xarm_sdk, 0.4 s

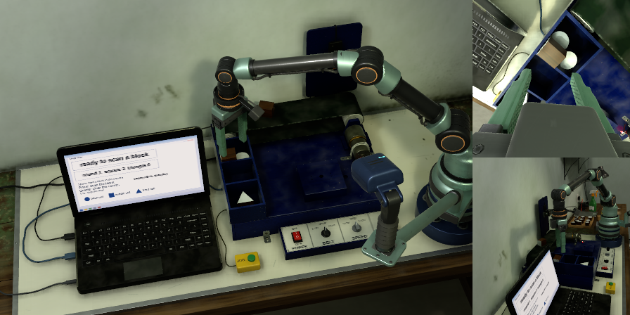R 486 226 114, 0 0 -100, -18 -98 0, 55. Camera -322 1237 1482, 42 -53 -74, -82 -58 -5
arm.set_servo_cartesian([486.2, 225.8, 113.6, 179.9, 0.1, -10.4])
arm.set_gripper_position(585)

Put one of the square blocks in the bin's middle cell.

arm.set_servo_cartesian([500.4, 223.9, 107.2, 179.9, -0.3, -27.8])
